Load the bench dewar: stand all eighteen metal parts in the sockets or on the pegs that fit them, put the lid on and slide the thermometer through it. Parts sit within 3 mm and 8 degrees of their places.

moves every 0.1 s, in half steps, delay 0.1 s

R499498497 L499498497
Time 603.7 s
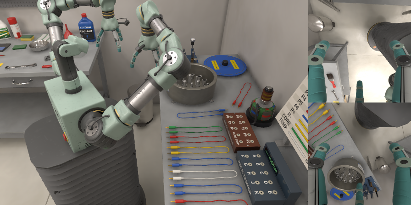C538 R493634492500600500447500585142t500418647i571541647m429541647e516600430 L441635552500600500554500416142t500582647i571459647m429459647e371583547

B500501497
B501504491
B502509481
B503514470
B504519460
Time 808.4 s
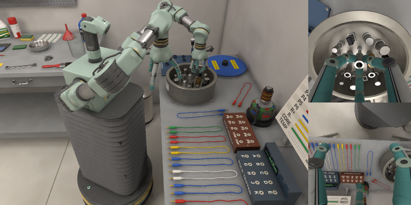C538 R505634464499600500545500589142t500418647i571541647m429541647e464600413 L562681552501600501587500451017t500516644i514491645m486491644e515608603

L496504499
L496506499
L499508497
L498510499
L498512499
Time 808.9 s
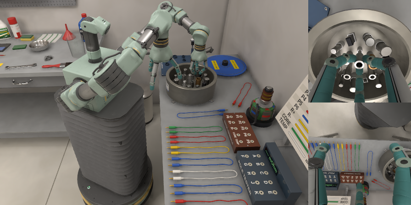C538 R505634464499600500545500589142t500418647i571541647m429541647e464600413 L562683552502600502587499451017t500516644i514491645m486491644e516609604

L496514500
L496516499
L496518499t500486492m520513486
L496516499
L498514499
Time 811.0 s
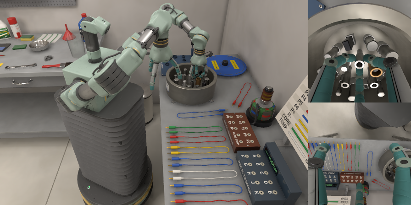C538 R505634464499600500545500589142t500418647i571541647m429541647e464600413 L562689552502600501587499451022t500519644i516490645m483490645e517612604

hold
hold
L498488499
L498478499t500499499m502500499
L498460499
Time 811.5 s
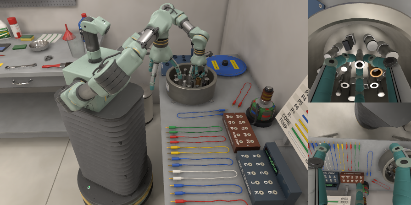C538 R505634464499600500545500589142t500418647i571541647m429541647e464600413 L562689552501600502587499451022t500519644i516490645m484490645e517612604

L497446501
L498432510m502501499
L498426523i501500500
L500436553500504500500t500502502i503499501m497499502
L499454583500510500500t500508502i507497501m492496502
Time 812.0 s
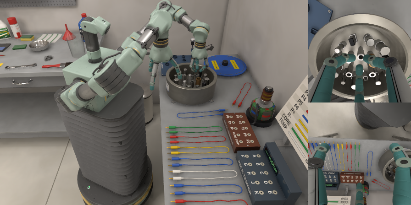C538 R505634464499600500545500589142t500418647i571541647m429541647e464600413 L562678554502600501587499451021t500518644i516490645m485491644e514608604

L502476610500524500500t500511502i509495501m490495502e461522560
L503490618500534500500m492496501
L505496615502544501500
L503498608501548503500
L502496599502550501500
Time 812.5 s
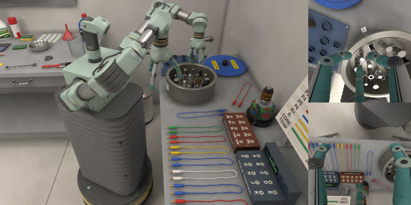C538 R505634465499600500545500589142t500418647i571541647m429541647e464600413 L563674575502600500576499435043t500529646i526485647m475485646e505611615

L501496594502550501500
L502494592502550501500
L502496592502550501500
L501494594502550501500e480514520
L500496598502550501500
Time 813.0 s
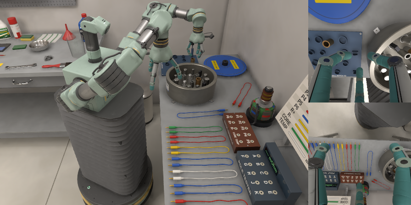C538 R505634464499600500545500589142t500418647i571541647m429541647e464600413 L564674594501600500550499413043t500529646i526485647m475485646e499614622

L502496605502550501500
L504498610501550503500
L506508611499542502500
L506522605500532500500
L505542585500520500500
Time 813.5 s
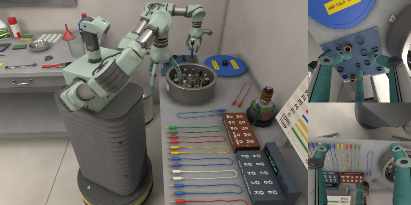C538 R505634464499600500545500589142t500418647i571541647m429541647e464600413 L565674613500600500522500402043t500529646i526485647m475485646e495616625

L501558562
L499566538
L497564520
L497556508503500499500
L497546501
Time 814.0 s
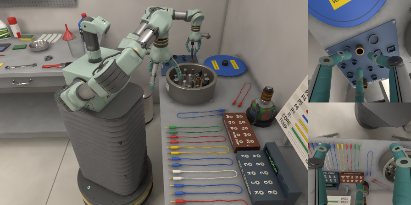C538 R505634464499600500545500589142t500418647i571541647m429541647e464600413 L566686626500600499513499401043t500529646i526485647m475485646e495623628

L496536499e505530508
L494526498
L494516498
hold
hold
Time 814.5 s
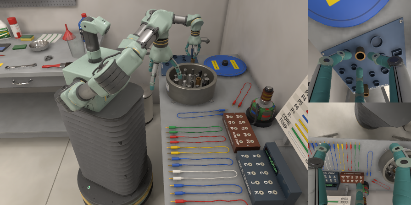C538 R505634464499600500545500589142t500418647i571541647m429541647e464600413 L566693626500600500513500401043t500529646i526485647m475485646e495628630

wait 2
L496500499
L496504499
L494512498
L494518498
L495524496
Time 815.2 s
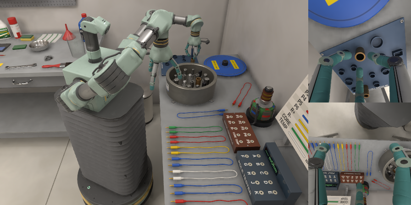C538 R505634464499600500545500589142t500418647i571541647m429541647e464600413 L566694626500600500513500401043t500529646i526485647m475485646e495629631

L497526497
L496526499
L496524499
L494518498
L496512499
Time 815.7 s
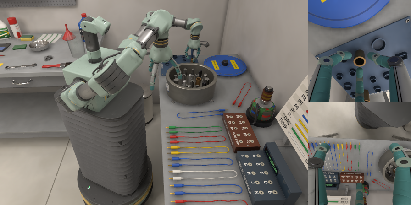C538 R505634464499600500545500589142t500418647i571541647m429541647e464600413 L566700626500600500513500401043t500529646i526485647m475485646e496632631

L496506499
hold
hold
hold
Lt500497500i496502500m503502500
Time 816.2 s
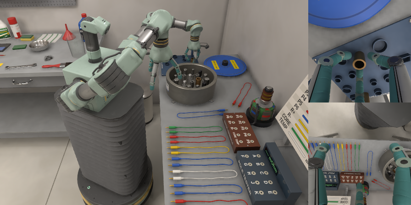C538 R505634464499600500545500589142t500418647i571541647m429541647e464600413 L566702626500600500513500401043t500529646i526485647m475485646e496633632

Lt500489500i490506500m509505500
Lt500497499i494503498m505503498
Lt500499500i498501499m501501500
Lt500497501i500500501m501500501
Lt500493498i491505497m508505497
Lt500486494i482511491m517510491
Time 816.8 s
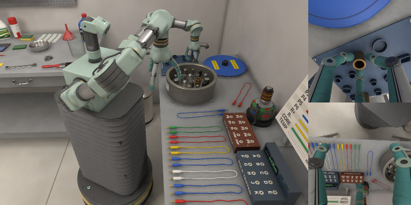C538 R505634464499600500545500589142t500418647i571541647m429541647e464600413 L566702626500600500513500401031t500523646i520488646m479488646e496633632

Lt500482491i476514485m523514486
L496494499i477513486m522512487
L496486499i478513487
L496476500m522511488
L496460500
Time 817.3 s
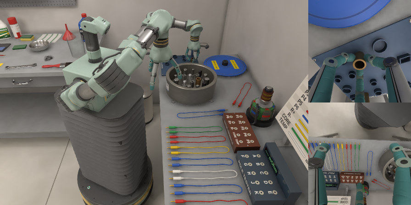C538 R505634464499600500545500589142t500418647i571541647m429541647e464600413 L566702626500600500513500401024t500520645i517490645m482490645e496632632

L496444500
L494424498
L495408496
L493392491e499448480
L492384482
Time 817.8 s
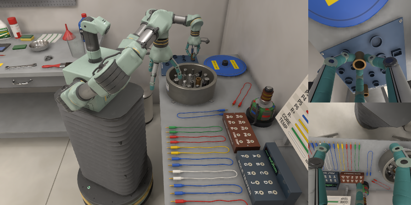C538 R505634464499600500545500589142t500418647i571541647m429541647e464600413 L566691626500600500513500401024t500520645i517490646m482490645e495626630

L489390462500502500500
L485406437
L481436408500504500500
L479462390500504500500
L475482382500506500500
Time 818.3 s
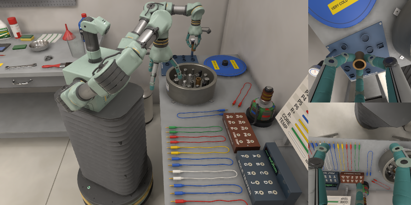C538 R505634464499600500545500589142t500418647i571541647m429541647e464600413 L564672617500600500512500401024t500520645i517490646m482490645e494615625

L471492381e512494490
L469496382498504499500
L467498381498504499500
L467496381498504499500
L467496381500504500500
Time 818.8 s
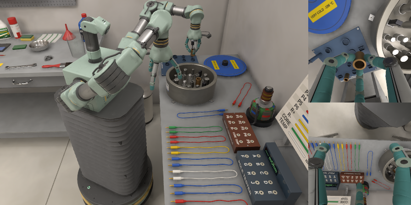C538 R505634464499600500546500589142t500418647i571541647m429541647e464600413 L560670596500600501509501400024t500520645i517490646m483490645e495612623

L469496382500504500500
L471498383m521512488
L474500390497502501500
L477504400
L481514418
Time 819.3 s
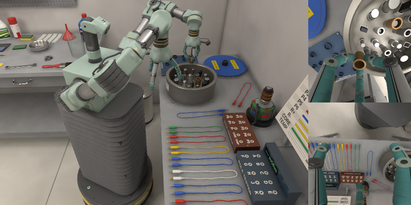C538 R505634464499600500545500589142t500418647i571541647m429541647e464600413 L554670571500600501507501400024t500520645i517490646m482490645e501608616

L484526439
L489536460e530516488
L494538476
L497534490
L499526497
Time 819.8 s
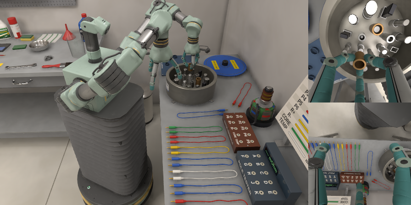C538 R505634464499600500546500589142t500418647i571541647m429541647e464600413 L552676558500600500506500400024t500520645i517490646m482490645e507608611

L498514499
hold
hold
hold
L496498499
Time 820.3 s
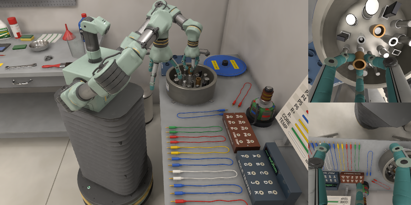C538 R505634464499600500545500589142t500418647i571541647m429541647e464600413 L552680558500600500507500400024t500520645i517490646m482490645e508610612

L497502497
L495504496501500498500
L495506496
L495506496
L494506498
L494506498
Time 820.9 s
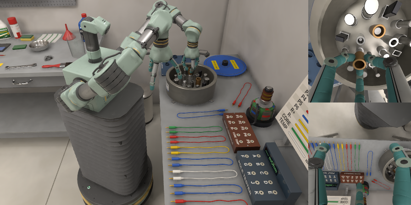C538 R505634464499600500545500589142t500418647i571541647m429541647e464600413 L552681558500600500507500400024t500520645i517490646m482490645e508610612

L496506499
L496508500
L496510500
L496512500
L496514499
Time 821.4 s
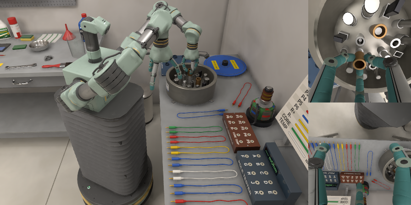C538 R505634464499600500545500589142t500418647i571541647m429541647e464600413 L552683557500600500506500400024t500520645i517490646m482490645e509611612

L498514499
L498516499
L498514499
L498514499
L498510499
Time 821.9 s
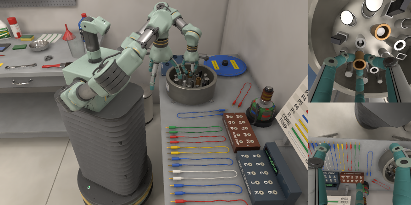C538 R505634464499600500545500589142t500418647i571541647m429541647e464600413 L552687557500600500507500400024t500520645i517490646m482490645e510613612

L498508499
hold
hold
hold
hold
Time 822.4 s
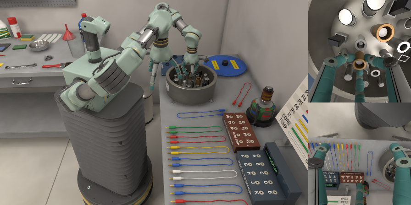C538 R505634464499600500545500589142t500418647i571541647m429541647e464600413 L552689558500600500507500400024t500519645i517490646m482490645e511613612

L496498499t500491496i488507494m511506495
Lt500501500i499500500m501500500
Lt500502500i501499500m499499500
Lt500503500i502499500m498499500
Li502499500
Lm499499500
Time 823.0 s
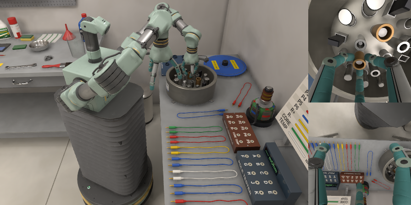C538 R505634464499600500545500589142t500418647i571541647m429541647e464600413 L552689557501600500507500400029t500522646i519489646m480489646e511613612

hold
Lt500501500i501500500
Lt500502500i502499500m498499500
Lt500503501m498499501
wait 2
L497486501
L497474501
L496454500
L496438499
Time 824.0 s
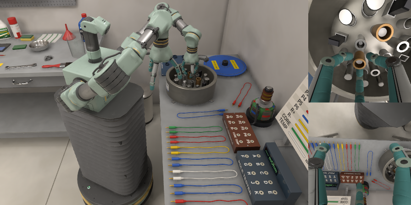C538 R505634464499600500545500589142t500418647i571541647m429541647e464600413 L552689558500600500506500400036t500526646i522487646m477487647e510613612

L494418504
L492406516e470466500
L485406546503492499500
L477418575503484497500
L470442600504474495500
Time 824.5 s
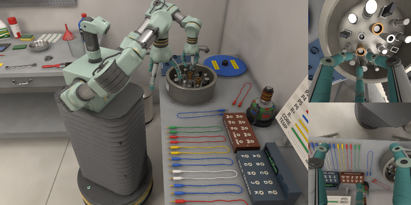C538 R505634464499600500545500589142t500418647i571541647m429541647e464600413 L551675559501600500506500400036t500526646i522487646m477487647e505607613

L464464615504466495500
L461480622505458493500
L461488624507454494500
L460490620507452492500
L460492615507450492500
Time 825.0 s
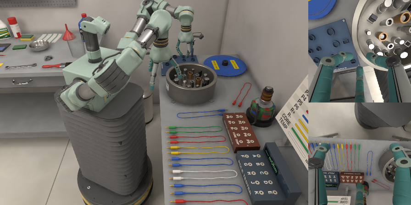C538 R505634464499600500545500589142t500418647i571541647m429541647e464600413 L545666582505600502530501404036t500526646i522487646m477487647e488610625

L464492610507450492500
L468494605507450492500
L471496602507450492500e435504519
L470496600507450492500
L470496598507450492500
